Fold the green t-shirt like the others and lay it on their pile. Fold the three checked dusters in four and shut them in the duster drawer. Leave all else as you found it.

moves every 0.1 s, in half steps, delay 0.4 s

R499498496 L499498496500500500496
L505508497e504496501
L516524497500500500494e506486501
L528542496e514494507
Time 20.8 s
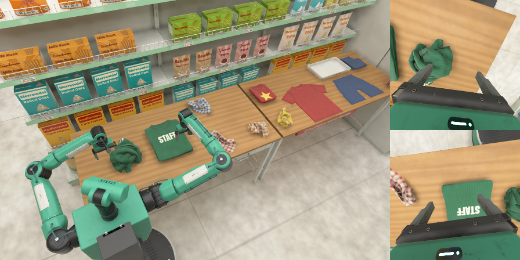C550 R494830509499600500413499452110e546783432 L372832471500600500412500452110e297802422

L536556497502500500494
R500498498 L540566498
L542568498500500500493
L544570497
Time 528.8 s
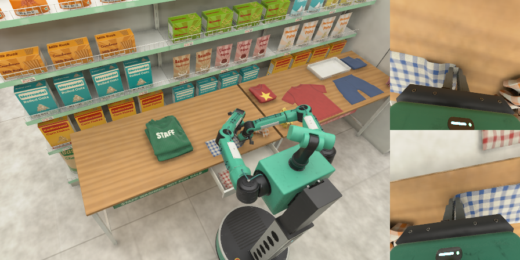C550 R602884536491600503410493456004e694797541 L592884562498600492590505542011e555800486

R493478493 L489476494
R497492496 L495492495
hold
R500498498
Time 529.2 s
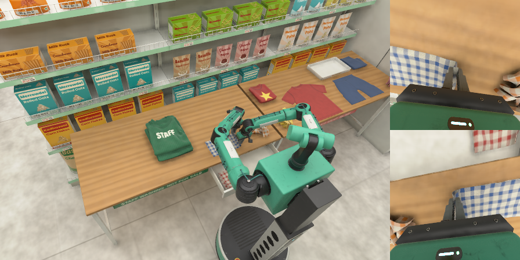C550 R599876535492600503410494457004e691794542 L588876560497600493590506543011e547795485

hold
R497496496 L497496496
R491488494 L489486494498500502500
R484476491498500502500 L478472492
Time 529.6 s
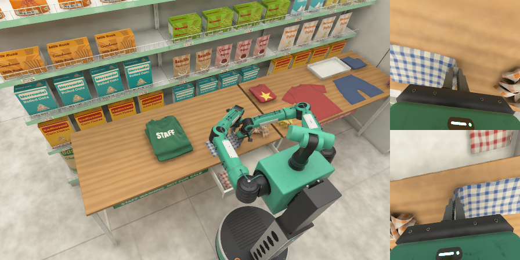C550 R598874534492600503410494457004e691793542 L587873560497600492590506543011e545793485

R475462485497500507500 L469460488497502505500e483472497
R466454482498498509500 L464454485497502507500
R465454480497498507500 L462448483495502507500
R465452478495500507500e478482502 L460446482495500507500
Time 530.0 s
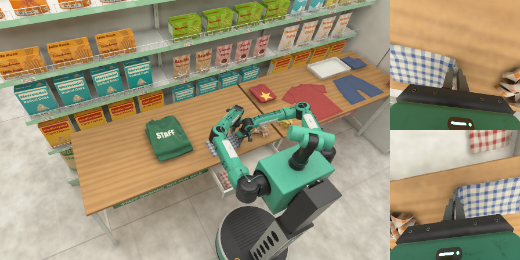C550 R597873534492600503410494457004e690793542 L586872560496600492590507543011e544792484

R465452478497500505500 L461448479
R467452478 L463448479500500500500
R469450478502500498500 L463446479
R469448478e476486501 L463446479502500498500e464466481
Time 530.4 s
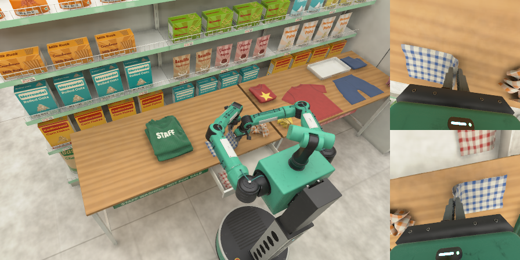C550 R591864531487599501411488456004e688790542 L579863557492599490590511541011e539785483

R469448476e463474499 L465446478
R466448474500500498500 L467448478
R468448474501500496500 L469448478502500498500
R471448477 L469446480
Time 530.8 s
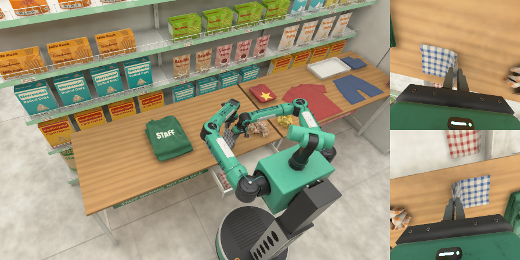C550 R584854527485599500411487456004e682785543 L571852553491599489590513541011e529779480

R473446477501500496500 L470444482501500496500
R475444476501500496500 L472444481503498495500
R477444476503500493500 L474446481503498493500
R477446476503500493500e459462488 L474444481503500493500e473474475
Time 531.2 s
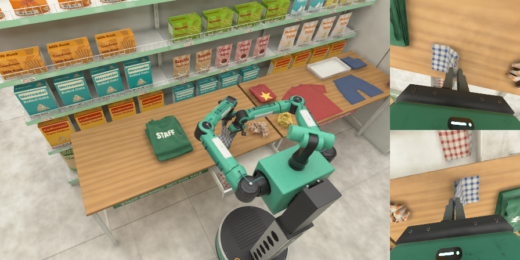C550 R577843523487599501411489456004e674779542 L564842549492599490590511541011e521771475

R477446476503500493500 L476444480503500493500
R481446475503502493500 L478446480503500493500
R483450477501502494500 L480450482503500495500
R484458479501500494500 L484456483503498495500
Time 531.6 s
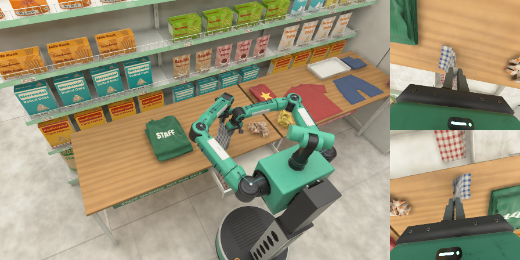C550 R571831518490599503410492456004e665773541 L558830544496600491591508542011e513766469

R489468484 L489464486
R493476487502500498500 L492474491502500498500
R498486492 L497486496
hold
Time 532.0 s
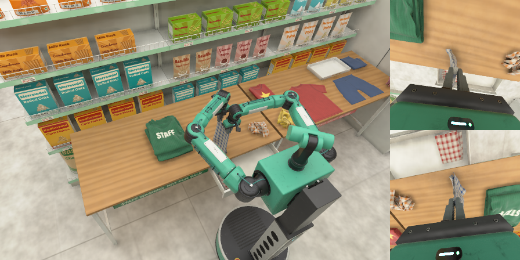C550 R566820514494600505410497457004e657765538 L553819540500600493591503541011e507761463

hold
hold
hold
hold
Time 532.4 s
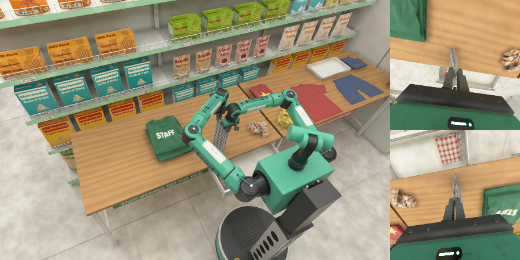C550 R563815512497600506410499457004e654762536 L551814538502600494591500542011e504759460

hold
B496497500
B486490500
R507498496 B474481500
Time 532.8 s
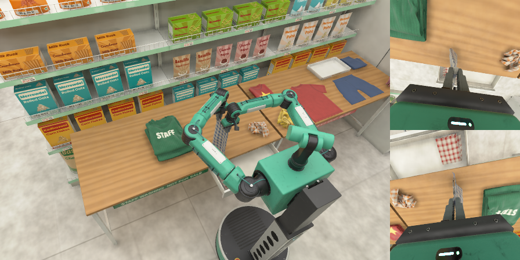C550 R563815512497600506410499457004e654762536 L551814538502600494591500542011e504759460

B464474500
B456468500
B452466500
B453466500
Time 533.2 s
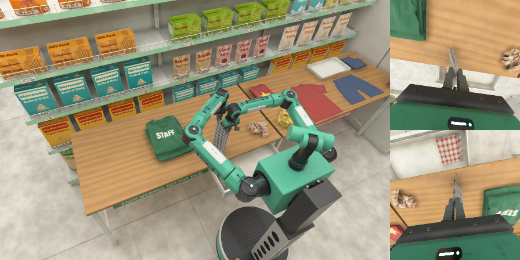C550 R565816511497600506410500457004e656762535 L552815537503600493591500542011e506759458

B457469499
B464474499
B474481500
B487490500
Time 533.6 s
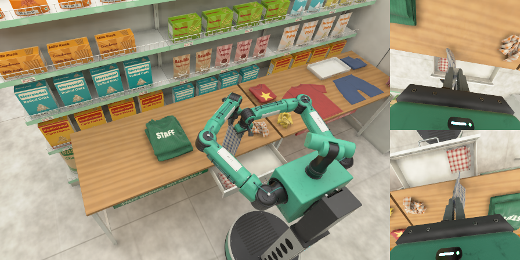C550 R586815499496600506410499457004e676762524 L573814525502600494591501542011e526759447

hold
hold
hold
hold
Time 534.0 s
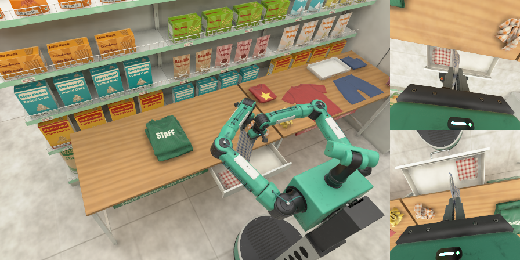C550 R603815490496600506410499457004e692762515 L591814516502600494591501542011e543759438

hold
hold
hold
hold
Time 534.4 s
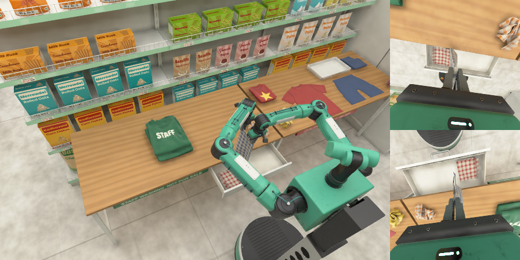C550 R603816491497600506410499457004e693762514 L590815517503600493591500542011e544759438

hold
R504498497 L502498498500500500500
hold
hold
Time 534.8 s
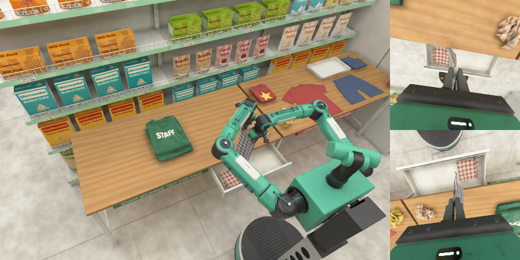C550 R603815490496600506410499457004e694762514 L591814516502600494591501542011e544759438

hold
hold
hold
hold
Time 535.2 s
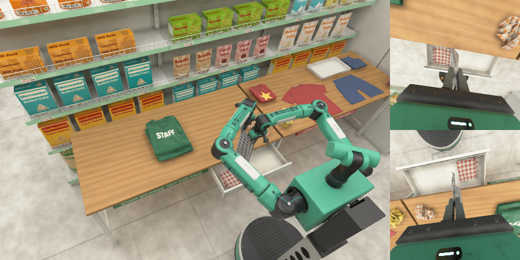C550 R603815490497600506410499457004e694762514 L591814516502600493591501542011e543759438

hold
hold
hold
hold
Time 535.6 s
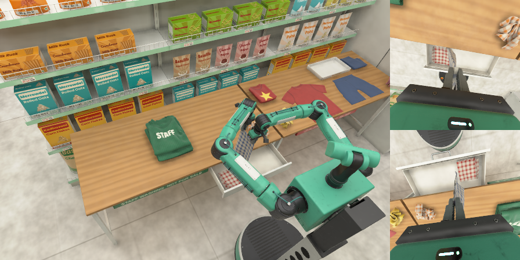C550 R603815490497600506410499457004e694762514 L591814516502600493591501542011e543759438

R504498491 L507498493
R509500484 L513498481
R514500477 L517498472
R517500472 L522500465
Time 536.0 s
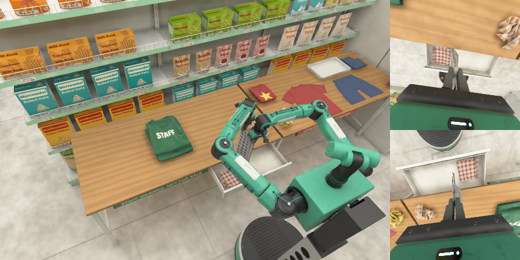C550 R603815490497600506410499457004e694762514 L591814516502600493591501542011e543759438

R516502470 L524502465500498500500
R516506470498500500500 L524504465
R515516473 L521514471e495504495
R514528477 L518528478e498508498
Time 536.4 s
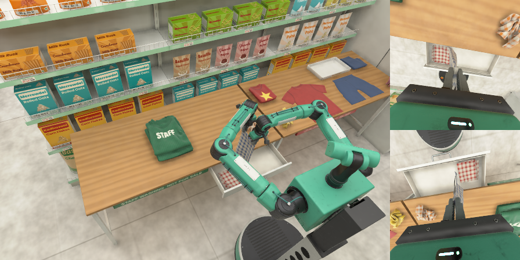C550 R605815487497600506410499457004e694762515 L593814513502600494591500542011e542759436

R513534483 L515534485
R510536490 L512536487
R509538494 L507538493
R505542497e498518502 L504540497
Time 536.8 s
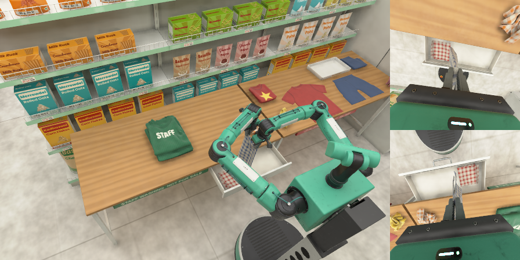C550 R608817481496600505410499457004e695763515 L597816506502600494590500543011e540760434

R504540499 L502538500
R504540499 L504538497
R504538497 L504536497
R504530497 L502532500
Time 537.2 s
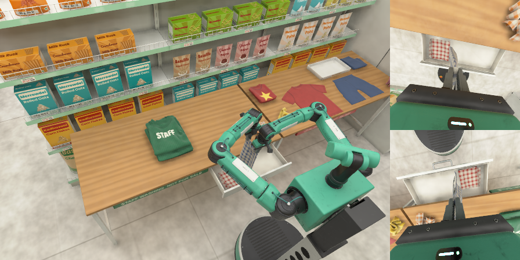C550 R609824479496600505410499457004e695768516 L599823503502600494590501543011e539763434

R502522498 L502524500
R502514500 L504514497
L504506497
hold
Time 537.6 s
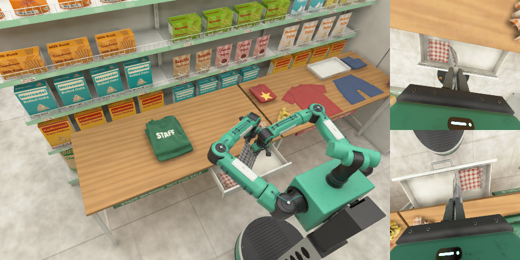C550 R610833479496600505410499457004e695772516 L599832503502600494590500543011e539767435

hold
hold
hold
hold
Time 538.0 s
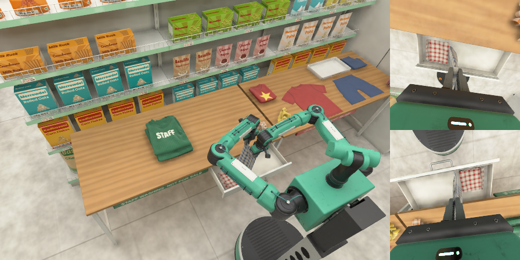C550 R610838479496600505410499457004e695774516 L599837503502600494590500543011e539769435

R504498499 L504498501
hold
hold
hold
R502498500
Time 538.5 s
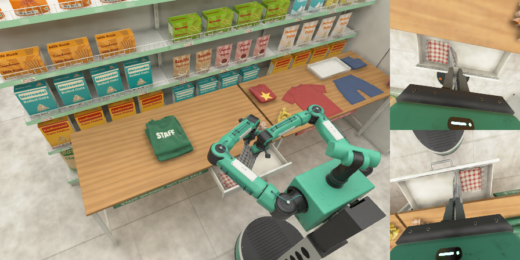C550 R610838479496600505410499457004e695774516 L599837503502600494590500543011e539769435

hold
hold
hold
hold
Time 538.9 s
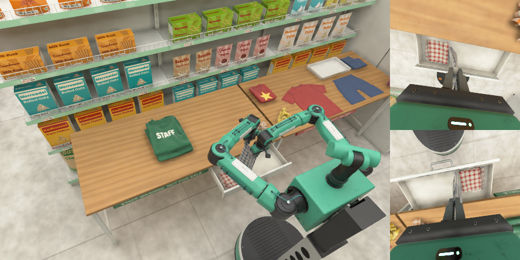C550 R610838479496600505410499457004e695774516 L600837504502600494590500543011e539770436

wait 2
R507510503 L503506504
R512522508 L506518509
R518534511498500500500 L510532510
R523542512498500502500 L516538511499500504500e521516522
R525546513497500507500 L524542509497500507500e531514531
R527544513497500507500e541528510 L529542511497502507500
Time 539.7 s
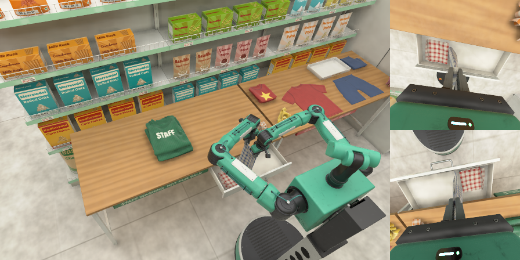C550 R611839479496600505410499457004e696774516 L600837504502600494590500543011e540770436

R533538514497500507500e545520509 L533538514497502507500
R535532513497500507500 L535534513499500506500
R537534513497500505500 L537534513499500504500
R536534515499500504500 L536534515499500504500
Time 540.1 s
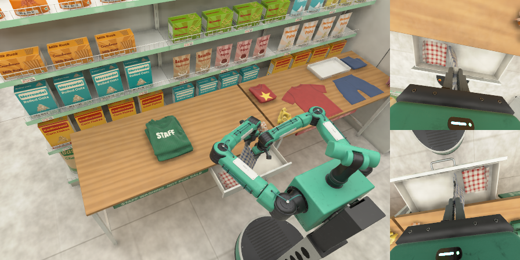C550 R614846482495600504410497457004e701780518 L602844506501600493590502543011e544773440

R536532517499500504500 L536532515499500504500
R538532517 L536532515499500504500
R538532515498500502500 L538534517
R537534513499500504500 L540534516498500502500
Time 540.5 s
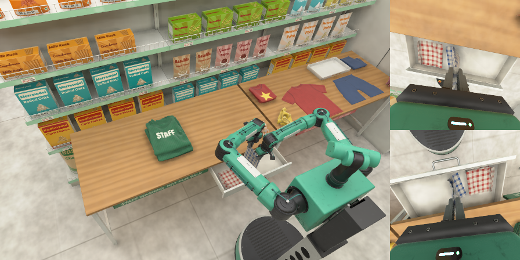C550 R622856485490599501410491457004e711785520 L610854510496599490590508542011e552777447

R538534515499500504500 L538534515499500504500
R538534517498500502500 L538532515
R538534517498500502500e542512498 L536534515500500502500
R536534515e538510496 L534534516e549522521
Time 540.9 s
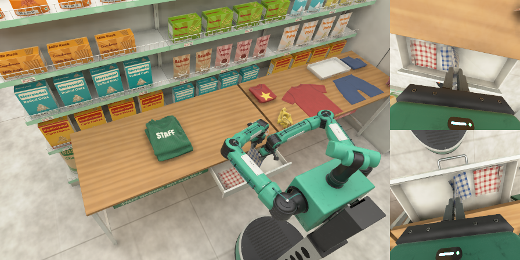C550 R630863489487599500411489457004e721789520 L618861514493599489590511542011e561782453

R536532515e538512495 L536532515
R538532515e536512495 L538530515
R537534513 L537534513
R535532513 L536534515
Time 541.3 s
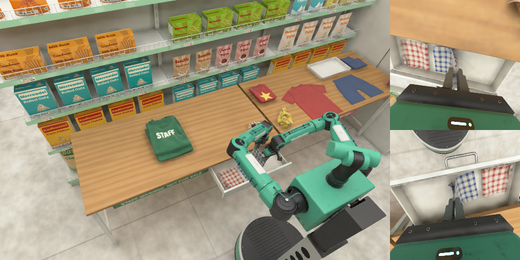C550 R638871493485599499411486457004e732793520 L626869518491599488590514542011e570788458

R533528514 L533528514
R529522511 L529522513
R522516508 L522518508
R513512505 L513512504
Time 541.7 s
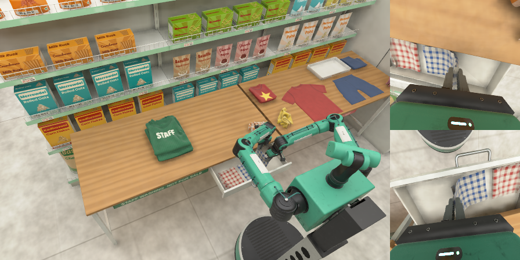C550 R645878496484599499411485457004e740795519 L633876521491599488590514542011e580793462

R507506503 L506504501
hold
hold
L499498496
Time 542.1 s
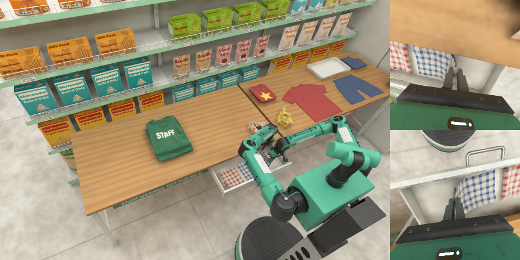C550 R652884499485599499411485457004e746797517 L640882524491599488590514542011e589797463

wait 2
R497498496
L497498496
R497498496
hold
